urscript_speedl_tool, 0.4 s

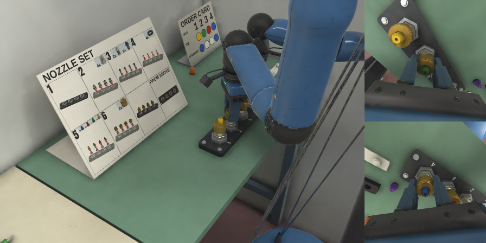R 222 747 1097, 0 100 0, 16 0 -99, 33. L 148 746 989, 0 100 0, -19 0 98, 33. Base. Camera 812, 0 62 79, 100 -1 0

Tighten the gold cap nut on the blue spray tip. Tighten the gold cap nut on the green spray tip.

speedl(in_tool([0.000, -0.002, 0.000, 0.00, 0.01, 1.95]), a=5) # right
rq_move(190) # right
speedl(in_tool([0.001, -0.003, 0.000, 0.00, 0.01, 1.96]), a=5) # left
rq_move(190) # left
set_base([0.000, 0.000, 0.000])
